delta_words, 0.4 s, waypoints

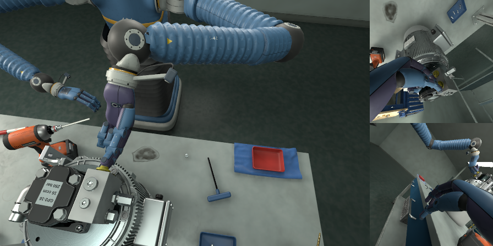R -417 795 505, 58 79 -21, 74 -61 -27, 30, tips 15 19 144, 23 64 142, 6 64 142, -10 65 137. L -144 363 113, -17 -7 -98, 16 -99 4, 5, tips 17 -27 144, 15 -60 142, 6 -34 81, -9 -32 70. Camera 837, 1 88 47, 100 -1 0

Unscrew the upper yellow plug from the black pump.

R right 0 tipaway 0 close 1t500499500i500500500m500501501r500500500 L left 2 near 4 tipnear 3 ccw 1 tipright 19 open 1t499505498i500500500m500499502r500500500
